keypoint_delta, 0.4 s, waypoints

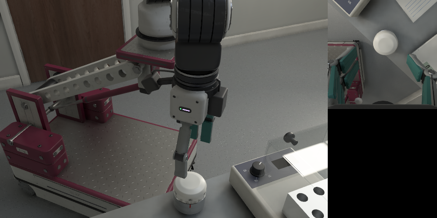R 45 390 405, 0 100 1, -39 1 -92, 86. Camera 521, 0 59 81, 100 1 0

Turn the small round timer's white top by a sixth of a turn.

R501531494500501497500499497
